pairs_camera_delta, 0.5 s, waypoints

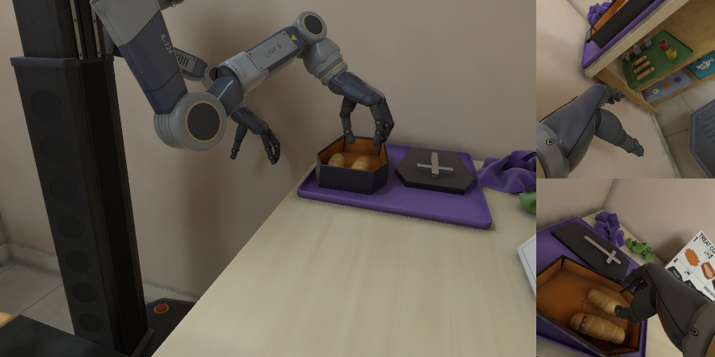R 198 -83 773, 8 94 34, 93 5 -36, 36, tips 15 21 124, 21 72 125, 4 72 125, -12 73 122, -27 75 109. L -41 -58 1043, -2 93 38, -96 -12 24, 96, tips 15 12 123, 21 -106 124, 4 -106 125, -13 -107 122, -28 -104 102. Base. Camera 1102, 2 -93 -38

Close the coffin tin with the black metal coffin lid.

R: position x=+0 y=-1 z=-1 grip=+1 thumb thumb_x=+0 thumb_y=+0 thumb_z=+0 index index_x=+0 index_y=+0 index_z=+0 middle middle_x=+0 middle_y=-1 middle_z=+0 ring ring_x=+0 ring_y=-1 ring_z=+0 little little_x=+0 little_y=+0 little_z=+0 | L: position x=-1 y=+43 z=+17 | base forward=+0 left=+0 turn_left=+0.0
